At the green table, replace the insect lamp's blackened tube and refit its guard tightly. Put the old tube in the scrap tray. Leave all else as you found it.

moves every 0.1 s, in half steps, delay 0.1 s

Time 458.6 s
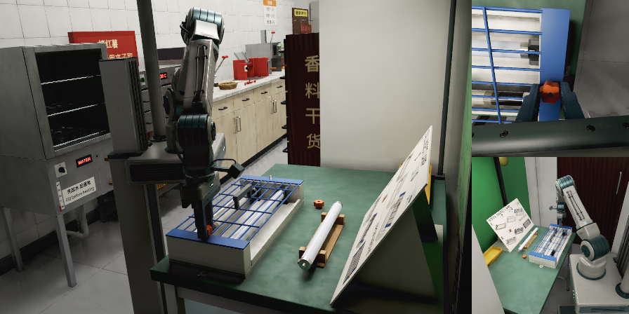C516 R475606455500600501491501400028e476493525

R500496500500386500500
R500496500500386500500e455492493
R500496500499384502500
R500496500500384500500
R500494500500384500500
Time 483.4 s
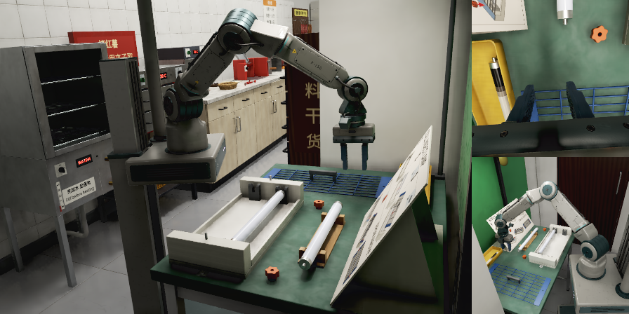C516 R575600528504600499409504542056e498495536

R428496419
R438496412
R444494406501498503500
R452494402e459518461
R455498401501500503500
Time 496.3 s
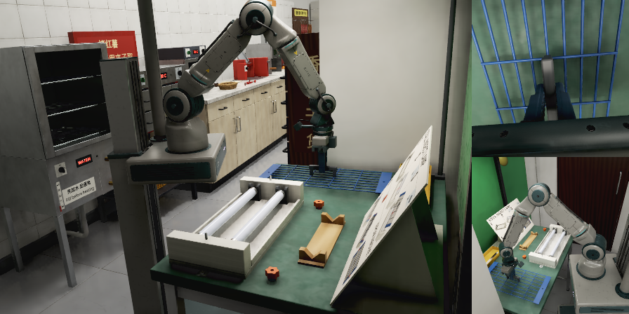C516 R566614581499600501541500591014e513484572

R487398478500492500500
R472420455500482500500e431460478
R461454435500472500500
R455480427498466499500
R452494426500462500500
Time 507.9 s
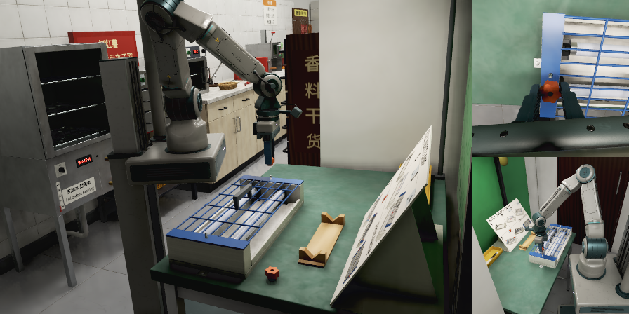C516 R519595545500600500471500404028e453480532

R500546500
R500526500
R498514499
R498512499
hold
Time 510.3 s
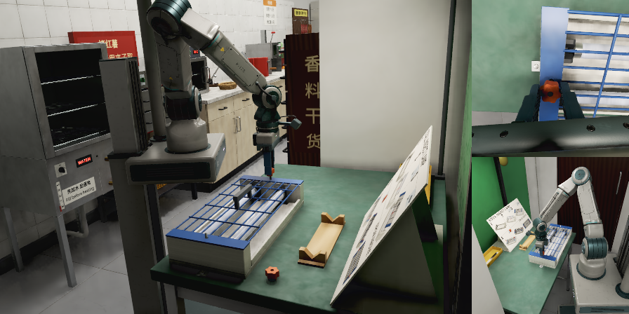C516 R518602545500600500471500404028e457483529

hold
hold
R500502500
R500504500
R500506500
hold
R500504500
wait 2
R502504501
R501502498
R499504497
hold
R497504501
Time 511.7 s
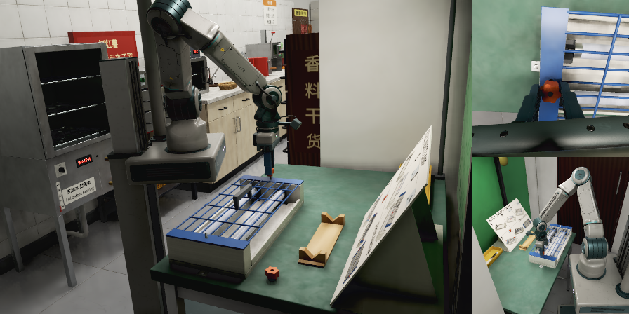C516 R518602545500600500471500404028e457483529

hold
hold
R497502503
R498504506
R500504504
R503504503
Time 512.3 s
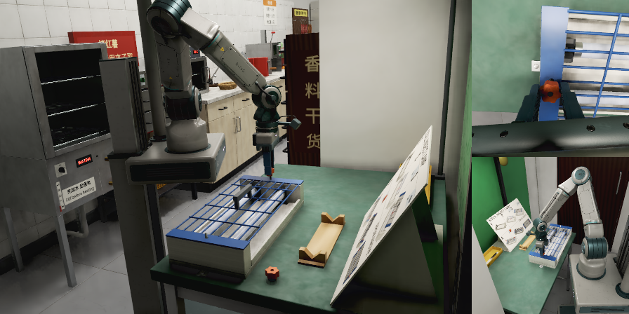C516 R518602546500600500471500404028e457482530

R504504501
R504504500
R505502498
R506504496
R504504495
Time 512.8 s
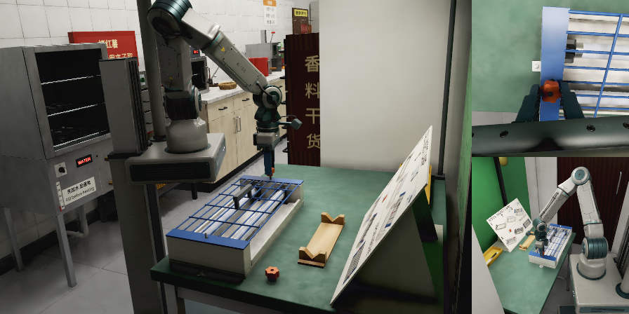C516 R519602546500600500471500404028e457483529

R500504496
R495502496
R500500500
R502502501
hold
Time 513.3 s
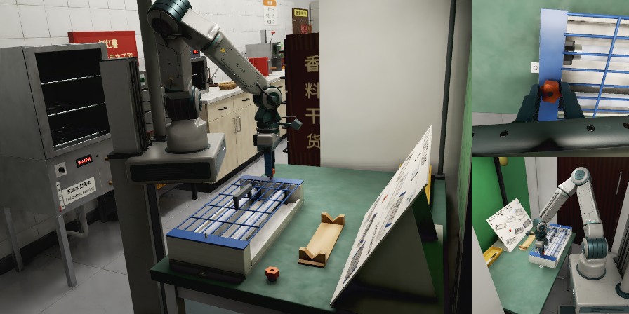C516 R519603545500600500471500404028e458483529

R502504501
R502504501
R500504500
R500504500
R500504500
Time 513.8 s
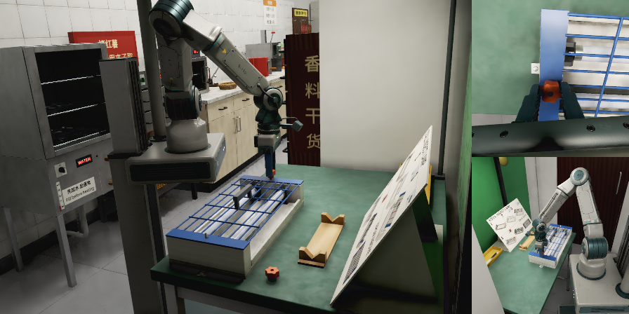C516 R519604545500600500471500404028e458484528

R500504500
R502504501
hold
R500506500
hold
R500504500
R500504500502500501500
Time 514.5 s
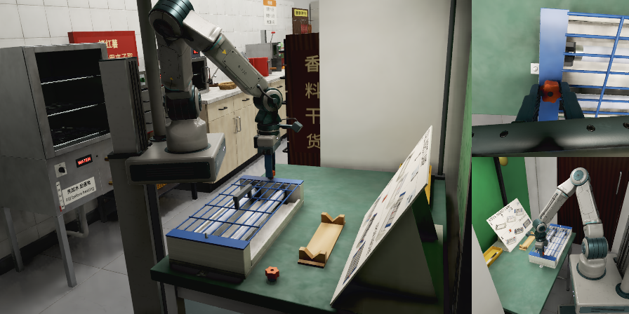C516 R519604545500600500471500404028e458484528

hold
hold
R500500500500500500500
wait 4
R500504500
R500506500498508499500
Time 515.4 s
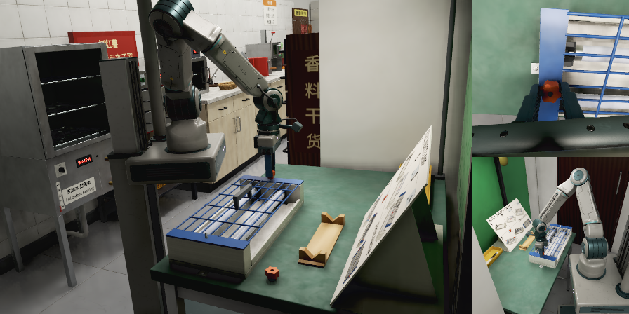C516 R519604545500600501471501404028e458484528

R500506500498548499500
R500506500498594499500
R500506500498618499500
R501506498498622499500e530472539
R501506498498622499500
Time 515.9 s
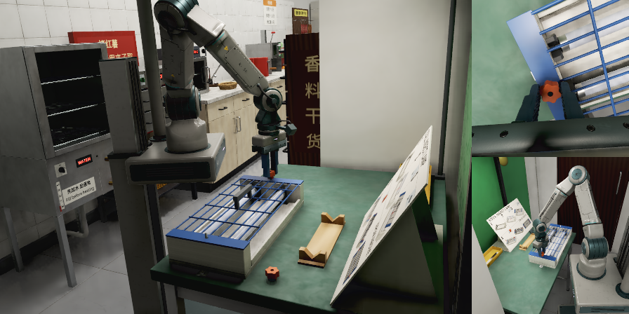C516 R519604545500600501418500443028e463478536

R501506498498622499500
R501506498496622499500
R501506498496624499500
R501506498498624499500e531484538
R501506498498622499500
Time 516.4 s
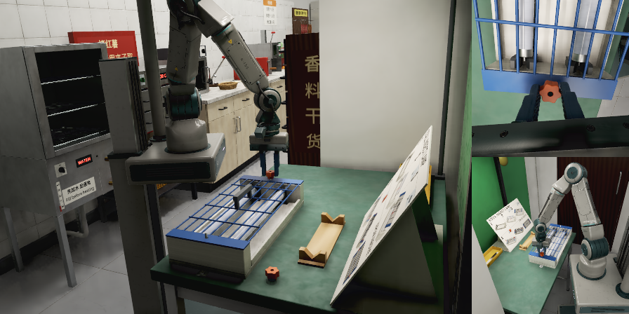C516 R519604545500600501412500547028e471472547

R501506498498622499500
R501506498498622499500
R503506499499622497500
R503506499499624497500
R503506499498624499500
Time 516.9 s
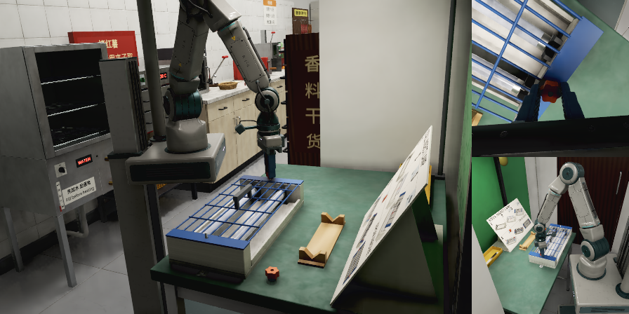C516 R518605545500600501501499600028e477468556

R503506499498622499500
R503506499499622497500
R501506498499622497500e521498523
R501506498498622499500
R501506498500622500500
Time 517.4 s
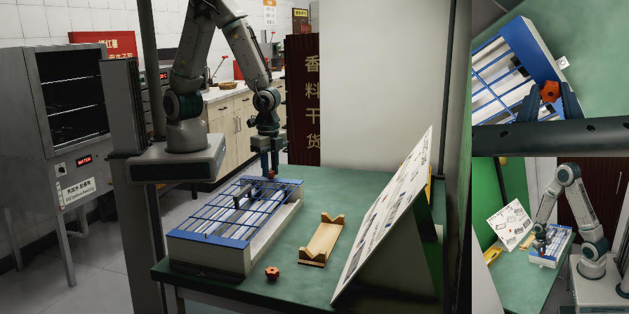C516 R518605545500600500590500544028e483467564

R501506498501624498500
R501506498501624498500
R501506498501622498500
R503506499501622498500
R503506499500622500500
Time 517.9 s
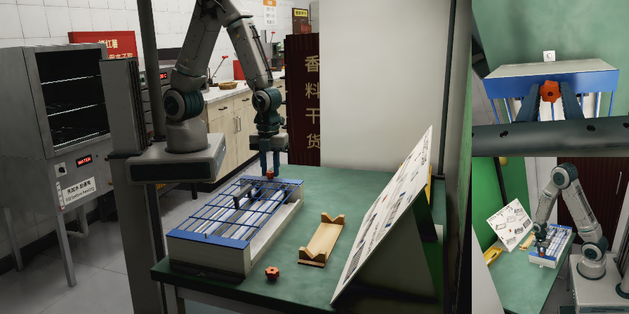C516 R518605545500600501580501440028e488467571

R501506498500622500500
R501506498501622498500e520506521
R500506500501624498500
R500508500500624500500
R500508500500614500500
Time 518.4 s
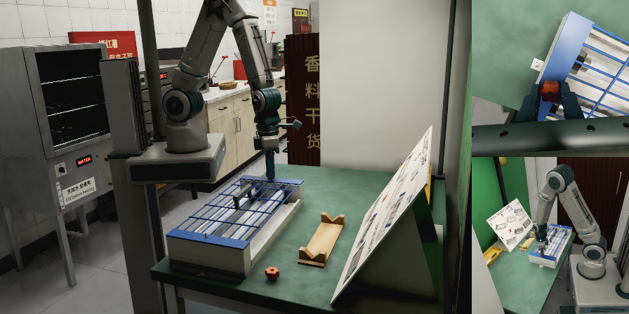C516 R518605545500600500483500402028e494468579

R502508501500574500500
hold
hold
hold
R500502500500484500517
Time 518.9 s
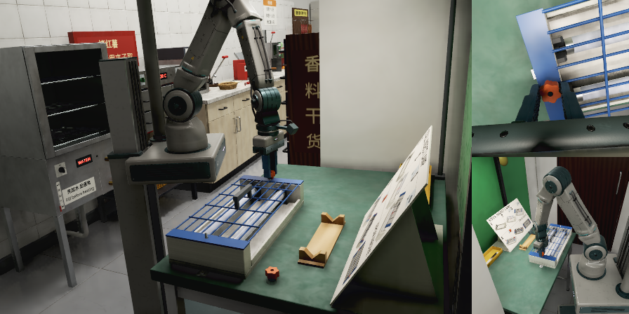C516 R518605544500600500443500418028e496469582

R500500500500462500500e486494482
R500498500500426500500
R501498498500396500500
R501500498500380500500
R500500500500378500500
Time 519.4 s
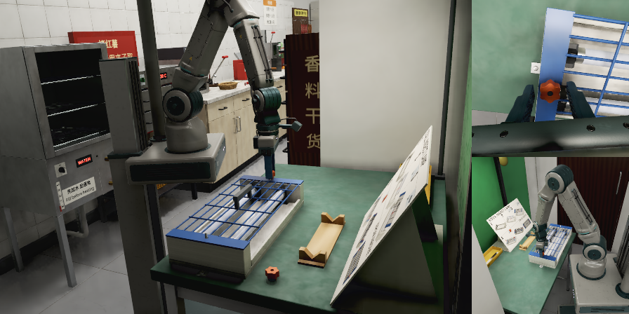C516 R518605544500600500500500400045e492467576

R500498500500378500500
R500500500500378500500
R500500500500378500500
R500500500500378500500e477500470
R500500500498378499500
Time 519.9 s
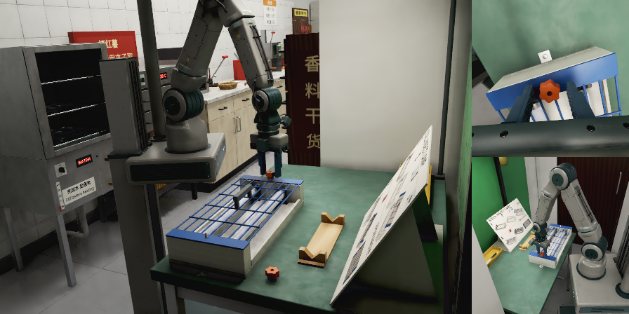C516 R518605545500600500590500456045e486467569

R500500500498378499500
R500500500499378502500
R500500500499378502500e481504467
R500502500499378502500
R498502499499378502500
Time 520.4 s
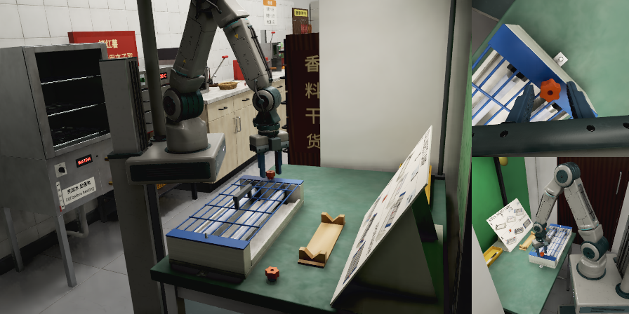C516 R519605545500600500579500562045e481467561

R500500500499378502500
R500500500501378503500
R500500500502378501500e474510462
R500502500500378500500
R500502500500380500500
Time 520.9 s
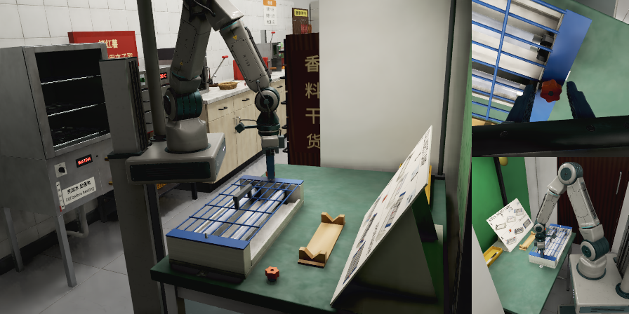C516 R519605545500600500479500598045e475469553

R500500500499378502500e474514462
R500500500499378502500
R498502499501378503500
R499502502501378503500
R502500501502378501500e470524456
